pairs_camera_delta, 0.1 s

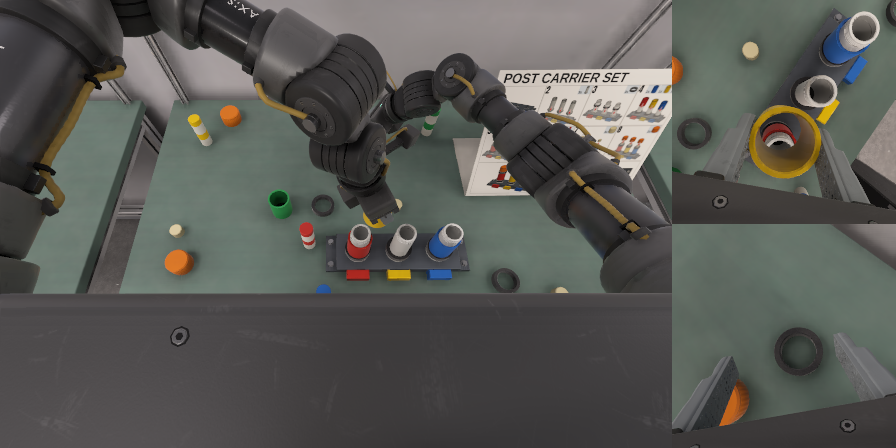R 66 -255 805, -52 4 85, 52 -77 36, 85. L 80 -35 562, 31 27 91, 38 84 -38, 51. Base. Camera 712, 0 -41 -91

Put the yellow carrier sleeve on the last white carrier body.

R: position x=-8 y=-5 z=+32 rotation rx=+0.4 ry=+1.5 rz=+2.3 | L: position x=+47 y=+15 z=-3 rotation rx=+0.0 ry=-0.8 rz=-1.9 grip=-10 | base forward=+0 left=+0 turn_left=+0.0
